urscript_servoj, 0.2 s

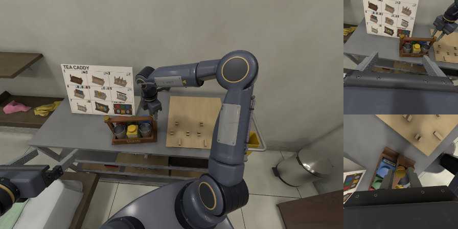R joints 5 36 32 92 141 -70 118, 480 -115 153, 0 0 -100, -97 -23 0, 35. L joints 27 -43 8 137 41 44 109, 318 214 322, 78 -33 -53, -39 -92 0, 110. Torso joints 522. Base. Camera 42 -30 690, 58 -25 -77, -39 -92 0
servoj([0.0818, 0.6347, 0.5551, 1.6070, 2.4565, -1.2234, 2.0651]) # right
rq_move(173) # right
servoj([0.4651, -0.7551, 0.1356, 2.3915, 0.7174, 0.7645, 1.9026]) # left
rq_move(0) # left
set_torso([0.522])
set_base([0.000, 0.000, 0.0000])

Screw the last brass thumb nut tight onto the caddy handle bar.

servoj([0.1383, 0.6571, 0.6424, 1.6105, 2.4011, -1.2473, 1.6389]) # right
servoj([0.4657, -0.7553, 0.1365, 2.3910, 0.7172, 0.7645, 1.9033]) # left
set_base([0.000, 0.000, 0.0001])
